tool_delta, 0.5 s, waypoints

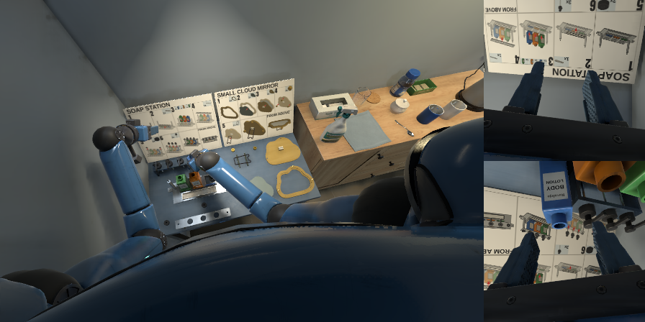R -219 793 411, -47 76 45, -68 1 -73, 66. L -368 626 456, 4 72 69, -100 0 5, 48. Base. Camera 951, 0 89 45, 100 0 0

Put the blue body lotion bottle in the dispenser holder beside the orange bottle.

R500495509507496510500 L500500500 B500500500
